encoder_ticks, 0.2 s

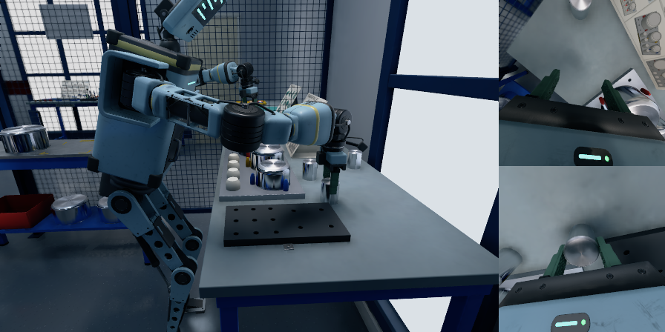R joints 94 36 -78 71 77 -88 34, 595 -277 52, 1 0 -100, 0 -100 0, 55. L joints 142 89 -114 121 -94 93 -114, 383 466 191, 14 10 -99, 57 -82 -1, 80. Torso joints 461. Base. Camera 313 -1042 406, 3 94 -34, 100 -4 -1
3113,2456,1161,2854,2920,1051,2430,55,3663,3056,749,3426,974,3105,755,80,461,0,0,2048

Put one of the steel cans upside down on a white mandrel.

3127,2462,1169,2867,2926,1029,2436,47,3663,3056,749,3426,974,3105,755,80,462,0,0,2048
